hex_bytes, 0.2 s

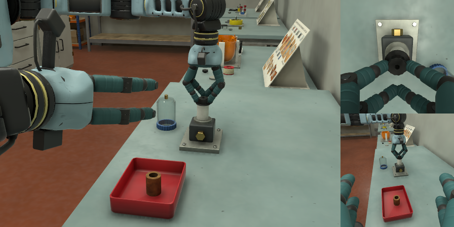R -91 147 463, 35 24 91, 93 1 -36, 112, tips 19 -66 131, 19 66 131, -19 66 131, -19 -66 131. L 87 289 891, 0 100 0, -98 0 21, 19, tips 19 17 130, 19 -18 130, -19 -5 126, -19 5 126. Base. Camera 410, 0 35 93, 100 0 0

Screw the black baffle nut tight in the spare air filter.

800800800800800800000800800800800800800800800800800800800800800800800800800F6C7FF8588358007A58738007C0840800840840800800800
